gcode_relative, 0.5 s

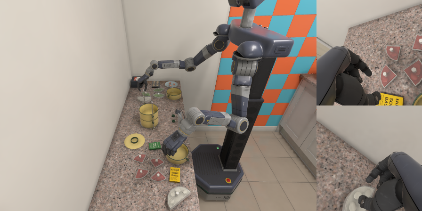R 671 -234 142, -2 8 -100, 100 8 -2, 14, tips 15 26 124, 15 68 126, 7 42 70, -10 41 62, -21 39 56. L 452 451 178, 4 -6 -100, -87 -50 0, 19, tips 15 -23 124, 15 -71 125, 6 -43 75, -10 -40 66, -21 -39 60. Base. Camera 474 1012 872, 4 -81 -58, -100 -3 -3

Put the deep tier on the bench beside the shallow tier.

T1 G91 G1 X-8.1 Y77.8 Z50.0 A13.7 B1.6 C12.2 S19.5
T1 M100 (thumb) 0.1 -1.0 0.0
T1 M100 (middle) -0.3 1.6 2.6
T1 M100 (ring) 0.1 0.1 2.3
T1 M100 (little) -0.4 0.2 2.3
T2 G91 G1 X30.8 Y-103.9 Z15.7 A-7.3 B-3.9 C-1.6 S20.5
T2 M100 (index) 0.2 -1.1 0.0
